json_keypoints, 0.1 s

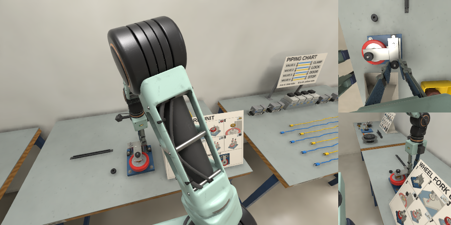R 476 149 130, 0 0 -100, 98 20 0, 26. Base. Camera 2 116 716, 73 -17 -66, -23 -97 0
{"arm": {"points": [476.5, 148.5, 250.4, 453.6, 143.9, 130.4, 498.9, 153.4, 130.3]}, "base": [0.0, 0.0, 0.000]}

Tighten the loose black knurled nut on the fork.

{"arm": {"points": [476.2, 147.5, 250.4, 458.3, 148.1, 130.4, 493.7, 147.2, 130.4]}, "base": [-0.1, 0.1, 0.000]}
